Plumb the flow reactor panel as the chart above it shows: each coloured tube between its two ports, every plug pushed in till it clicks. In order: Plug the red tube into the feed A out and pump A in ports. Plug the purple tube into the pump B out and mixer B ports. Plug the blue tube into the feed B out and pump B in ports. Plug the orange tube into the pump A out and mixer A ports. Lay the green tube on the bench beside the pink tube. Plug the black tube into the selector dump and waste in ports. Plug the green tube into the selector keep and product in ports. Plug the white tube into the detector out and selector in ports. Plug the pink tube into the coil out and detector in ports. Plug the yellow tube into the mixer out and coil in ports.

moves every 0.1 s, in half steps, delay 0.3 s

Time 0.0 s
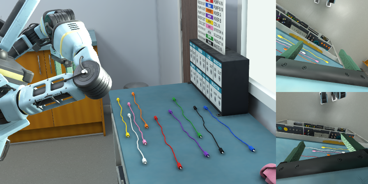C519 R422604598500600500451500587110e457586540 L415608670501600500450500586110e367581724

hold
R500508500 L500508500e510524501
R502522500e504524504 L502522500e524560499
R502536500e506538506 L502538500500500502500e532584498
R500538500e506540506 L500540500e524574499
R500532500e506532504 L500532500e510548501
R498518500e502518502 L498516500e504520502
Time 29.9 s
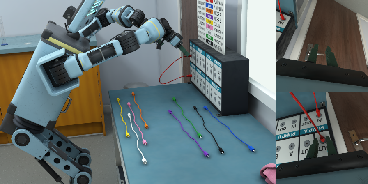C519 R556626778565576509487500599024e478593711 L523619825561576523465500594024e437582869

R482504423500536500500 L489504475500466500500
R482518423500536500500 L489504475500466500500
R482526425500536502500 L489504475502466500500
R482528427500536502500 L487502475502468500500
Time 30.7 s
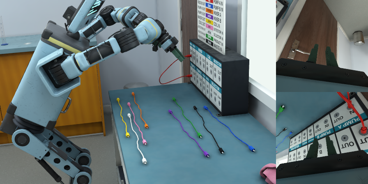C519 R547628748561576478535499594024e478587694 L518621814542576549424500565024e448578849

R480532427500536502500 L487502475500468500500
R478530429498536500500 L487504473502466500500e515502447
R478530429498538500500 L485504473502466500500e509494442
R478532429500538502500 L485502471500466500500e505492444
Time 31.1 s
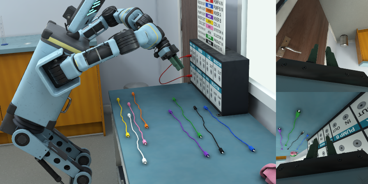C519 R542635731552576462559499580024e478587686 L515621808528577558410500544024e452578838

R478534427500536502500 L485502473500466500500e503490442
R478532429500536500500 L487502471500468500500e501492442
R478532429500536500500 L487504471500468500500e505504448
R478530429500536500500 L487504471500468500500e507510448
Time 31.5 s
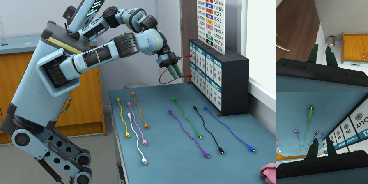C519 R537642716539577449580500560024e479590679 L512622802512576563402500518024e455577826

R480530433500534500500 L487504473500468498500e504510454
R481528439500532500500 L487502475500472498500e498502454
R484520455500524500500 L491502483500480500500e496498462
R489512473500514500500 L495500490500488500500e497500476
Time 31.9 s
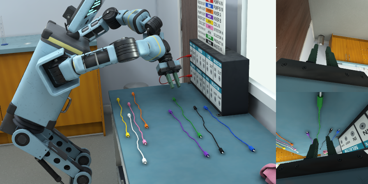C519 R532650700524577440593500536024e478593671 L509623796496576564400500493024e456577814

R495506488 L498500496500494500500
hold
hold
hold
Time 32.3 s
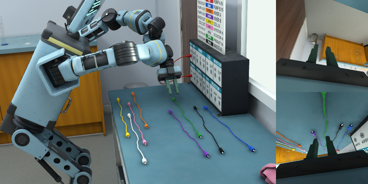C519 R529654691514577437598500522024e477596666 L508623792487576563402500480024e455578806

R500500500500502500500 B500499500
B500497500
B500495500
R500500500 B500492500
B500489500
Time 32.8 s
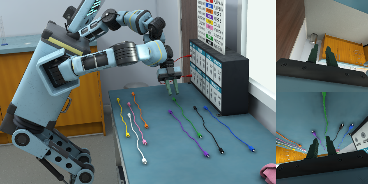C519 R529654691514577437598500521024e477596666 L508623792487576563402500479024e455578806

B500486500
B500484500
B500481499
B500479499
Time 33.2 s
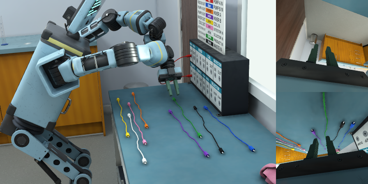C519 R530654687514577437598500521024e478596662 L508623788487576563402500480024e456578802

B500477500
B500474500
B499472500
B499471500
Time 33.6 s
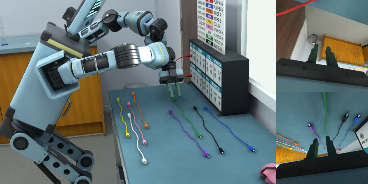C519 R531654678513577437598500521024e479596654 L510623779487576563402500480024e457578794

B500469499
B500467499
B500466500
B500465500
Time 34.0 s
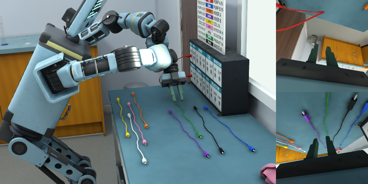C519 R532654666514577437598500521024e480596642 L511623767487576563402500480024e458578782

B500463499
B500462499
B499462500
B499462500
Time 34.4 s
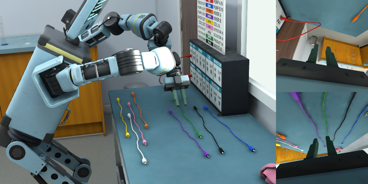C519 R535654650513577437598500521024e483596627 L513623751487576563402500480024e461578767

B500461500
B500461499
B500461499
B500461499
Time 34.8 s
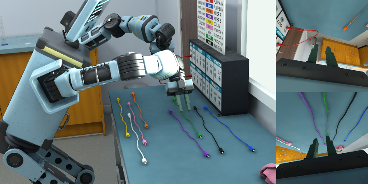C519 R537654633513577437598500520024e485596610 L516623734487576563402500480024e463578750

B500462500
B499463500
B499464500
B500465499
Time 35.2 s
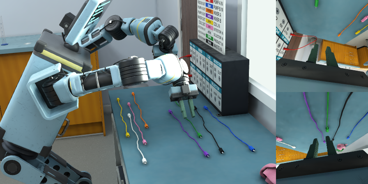C519 R539654615513577437598500520024e487596592 L518623717487576563402500480024e466578733

B500466499
R502500500 B500467500
B500469500
B500471500
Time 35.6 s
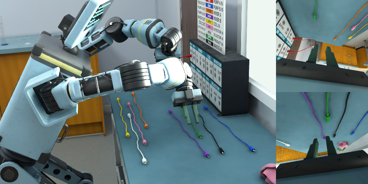C519 R541654599513577437598500520024e489596576 L520623701487576563402500480024e468578716

B500473499
B500475499
B500477500
B500479500
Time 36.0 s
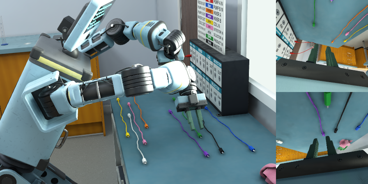C519 R543654586513577437598500520024e491596562 L522623687487576563402500480024e470578702

B500481500
B499484500
B499487500
B500490500
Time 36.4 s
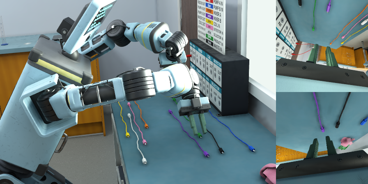C519 R544654576513577437598500520024e492596552 L524623677488576563402500481024e471578692

B500493500
B500495500
hold
hold
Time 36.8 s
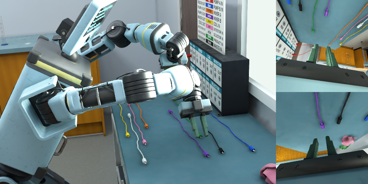C519 R545653570513577437598500520024e493596546 L524623672488576563402500481024e472578686

hold
hold
hold
L500516498
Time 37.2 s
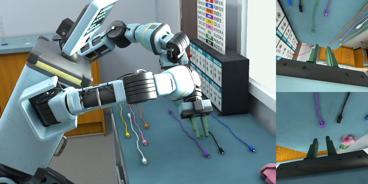C519 R545654569513577437598500520024e493596545 L524623671488576563402500481024e472578685

Re500490506 L500538500
R502500500 L502568500
R504500500500498500500e498486506 L502590498
R504500498 L500596498
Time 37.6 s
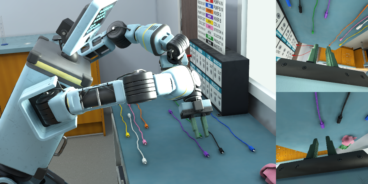C519 R545654569513577437598500520024e493596545 L524626671488576563402500481024e472578685

L500590498
R502500498 L502566498498498500500
L500542498
L500518500
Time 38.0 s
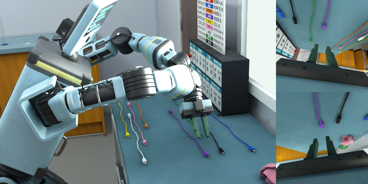C519 R545653569513577437598500521024e492594546 L524645670487576564402500480024e476586686

L500506500
L500500500
hold
R500504500 L500502502
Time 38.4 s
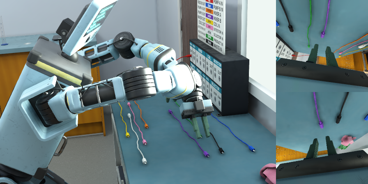C519 R546653569513577437598500521024e492594546 L525653670487577563402500479024e478591686

R502516498 L500514508
R504530494 L497530516
R507546490 L495544524
R509552490 L495552528502498500500
R506546492 L497548520e503516510
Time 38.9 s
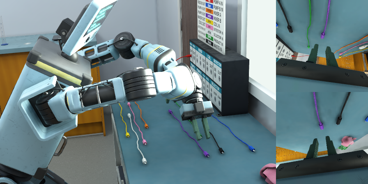C519 R546656569513577437598500521024e493595546 L524655671487577563402500479024e478592687

R502534496 L497536510
R500524500 L498526502
R500516500 L500518500
R500508500
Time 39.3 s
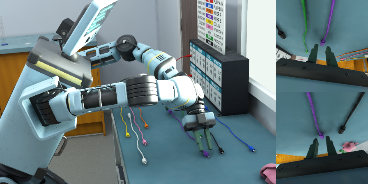C519 R547666567513576437598500520024e494600546 L524666676486576563402500479024e479595691

L500502500
R500502500500500502476 L500500500500500500476
hold
hold
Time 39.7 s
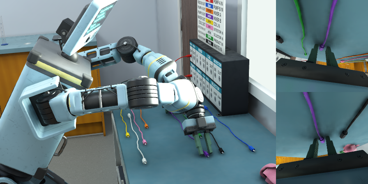C519 R547669567513576437598500520024e494602546 L524669676486576563402500479024e480597691

hold
hold
hold
R498492500 L500488498
R498480502500498500500 L500476496500502500500
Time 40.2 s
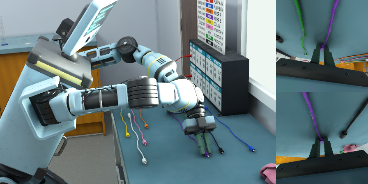C519 R548669567513576437598500521013e495602546 L524669676486576563402500479013e480597691

R500464504500492500500 L502462494500510500500
R502452508500486500500 L504452494500520500500
R503446512500478500500 L506448492500528500500
R503446514500472500500 L509450490498532500500
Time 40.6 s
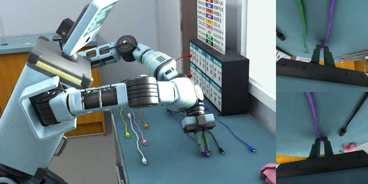C519 R547666567514577437598501522013e494601546 L524665676487576563402500480013e480596691

R503448516500468500500 L511452489498536500500
R505450518500468500500 L513454489500536500500
R507450522500468500500 L517454491500536500500
R509452526500466500500e484468491 L522454493500536500500e481464511
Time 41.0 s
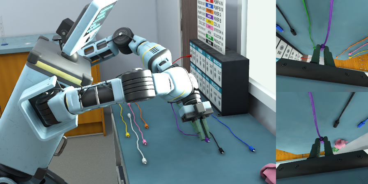C519 R548654570525577441592500540013e492595543 L525654674502577564400500503013e477587692

R509454528500468500500 L524456495500536500500e481466511
R510456531500468500500 L526456495500536500500e489480523
R512456533500468500500 L528456495500536500500e494492534
R512456535500466500500 L528458495500536500500e492490532
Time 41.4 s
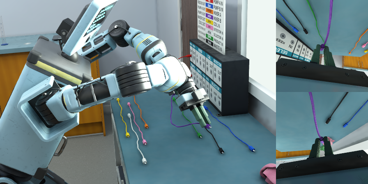C519 R549644575540576449579500562013e488588540 L529644672520576561405500531013e473579695

R512456535502466500500 L528458495500536500500
R512456533502468500500 L528456493500536500500e492492532
R510456533500468500500 L528456493500536500500e496502538
R510458535500468500500 L530458496498536500500
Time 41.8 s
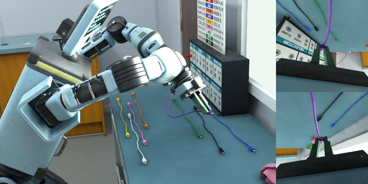C519 R552634583551577461560500580013e486584539 L535634671536576553417500556013e471576701

R510460535500470500500e498500496 L526460495498536500500
R509464528500474500500e502510494 L522462493500532500500
R505474520500480500500e502510494 L518472495500524500500
R503486512500488500500 L512482497500514500500
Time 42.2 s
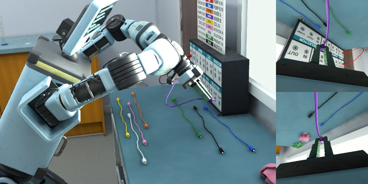C519 R554624590559577475539500592013e484581538 L542624670549577541436501577013e469574708

R504494506500494500500 L506490498500506498500
hold
L500500500500500500500
hold
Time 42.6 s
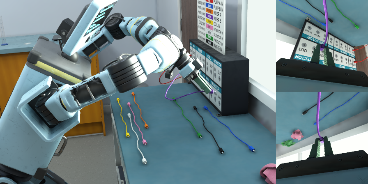C519 R555619594562577483526500596013e484582537 L545619669555577533448500586013e468573711

hold
B500502500
B500506500
B500510500
B500514500
B501517500
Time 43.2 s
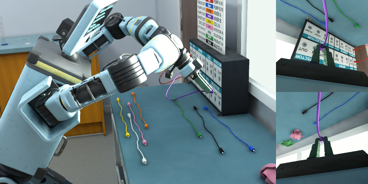C519 R555619594562577483526500597013e484582538 L545618669556576533449500586013e468573712

B501521500
R500500500 B501524500
B500527500
B500529500
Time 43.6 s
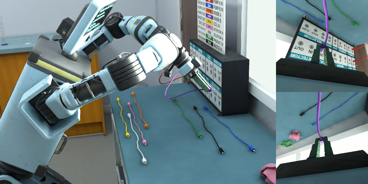C519 R555619600562577483526500597013e483582543 L544618675556576533449501586013e467573717

B501532500
B501534500
B501535500
B501536499
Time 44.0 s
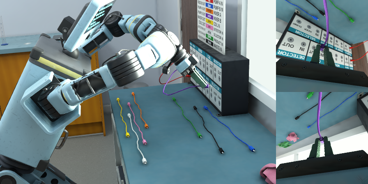C519 R553619612562577483526500597013e482582555 L543619686556576533449500586013e466573729

B501537499
B501538500
B501537500
B501537500
